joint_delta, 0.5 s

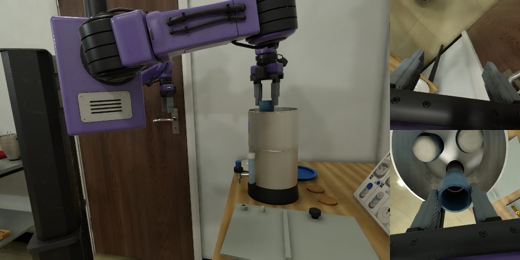R joints 99 25 89 81 59 116 -5, 550 -81 347, 0 0 -100, 39 -92 0, 48. L joints 149 111 46 136 -36 -145 89, 326 385 312, 0 0 -100, 0 100 0, 94. Torso joints 847. Base. Camera 47 -699 398, 35 92 -17, 93 -37 -6

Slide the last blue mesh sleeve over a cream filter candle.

R448506493515485447533498 B500500500
